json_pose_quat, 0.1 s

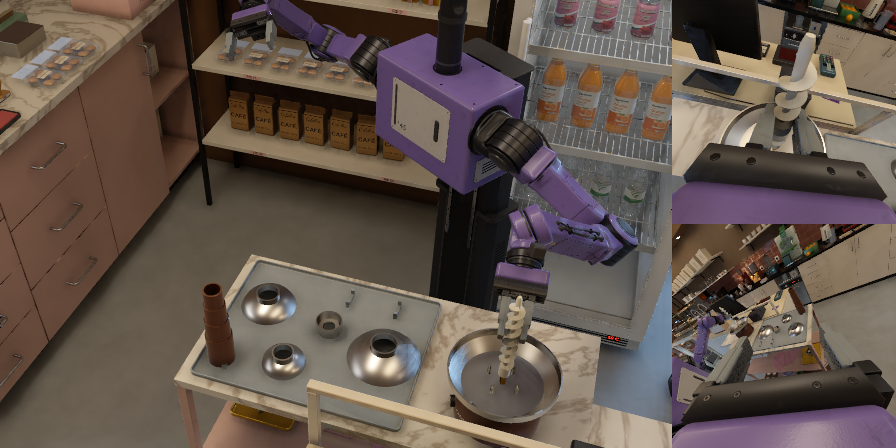R 379 -341 381, 59 77 -23, 70 -63 -32, 94. L 438 595 230, 71 53 -46, 60 -80 0, 28. Camera 1274 1179 1319, -46 -61 -65, -79 61 0
{"right": {"position": [0.379, -0.341, 0.381], "rotation": [0.364, -0.750, -0.224, -0.504], "gripper": 0.094}, "left": {"position": [0.438, 0.595, 0.230], "rotation": [0.163, -0.810, -0.270, -0.495], "gripper": 0.028}}

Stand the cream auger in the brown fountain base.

{"right": {"rotation": [0.364, -0.750, -0.223, -0.505]}, "left": {"position": [0.438, 0.595, 0.227], "gripper": 0.000}}
